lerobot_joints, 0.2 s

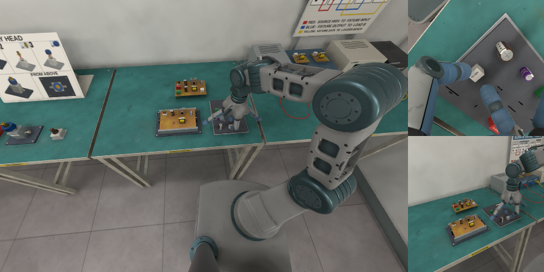R joints 64 -100 17 106 0 57 27, 433 69 50, 0 0 -100, 99 16 0, 23, tips 0 -21 158, 124 0 138, 0 21 157, -124 0 138. Torso joints 487. Camera 7 168 643, 50 4 -86, 7 -100 0
{"j1.pos": 64.2, "j2.pos": -100.3, "j3.pos": 17.3, "j4.pos": 106.0, "j5.pos": 0.2, "j6.pos": 56.7, "j7.pos": 26.6, "grip.pos": 14, "thumb_x.pos": 0.0, "thumb_y.pos": -21.2, "thumb_z.pos": 157.7, "index_x.pos": 124.0, "index_y.pos": 0.0, "index_z.pos": 138.1, "middle_x.pos": 0.0, "middle_y.pos": 20.8, "middle_z.pos": 157.3, "ring_x.pos": -124.3, "ring_y.pos": 0.0, "ring_z.pos": 137.8, "t1.pos": 487.3}

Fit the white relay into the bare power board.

{"j1.pos": 64.3, "j2.pos": -100.4, "j3.pos": 18.1, "j4.pos": 106.6, "j5.pos": 0.2, "j6.pos": 55.2, "j7.pos": 26.6, "grip.pos": 14, "thumb_x.pos": 0.0, "thumb_y.pos": -20.8, "thumb_z.pos": 157.7, "index_x.pos": 123.8, "index_y.pos": 0.0, "index_z.pos": 137.8, "middle_x.pos": 0.0, "middle_y.pos": 21.1, "middle_z.pos": 157.4, "ring_x.pos": -124.1, "ring_y.pos": 0.0, "ring_z.pos": 137.5, "t1.pos": 487.3}
